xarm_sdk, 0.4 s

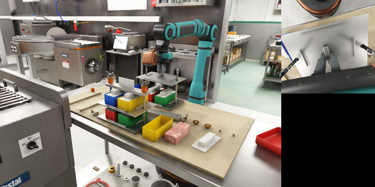R 495 -166 179, -1 -1 -100, 30 95 -1, 14. Base. Camera 1561 107 465, -88 -32 -34, -35 94 1
arm.set_servo_cartesian([495.5, -165.6, 179.0, -179.5, -0.3, 162.7])
arm.set_gripper_position(107)
base.move(0.0, 0.0, 0.0)

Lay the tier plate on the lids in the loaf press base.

arm.set_servo_cartesian([495.8, -164.7, 116.4, -180.1, -0.2, 162.7])
arm.set_gripper_position(1)
base.move(0.1, 0.1, 0.0)
